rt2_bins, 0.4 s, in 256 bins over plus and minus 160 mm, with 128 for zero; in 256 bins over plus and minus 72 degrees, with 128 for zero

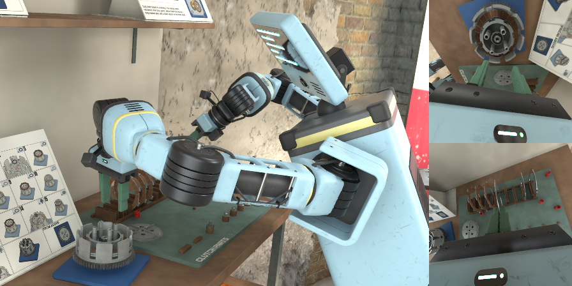R 527 -93 206, 69 4 -72, -8 -99 -14, 1. L 532 307 153, 2 -14 -99, 94 -33 6, 50. Base. Camera -59 1377 602, 31 -92 -24, -94 -34 9

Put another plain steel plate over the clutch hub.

0 116 177 130 153 130 131 255 131 85 153 105 124 115 150 128 128 128
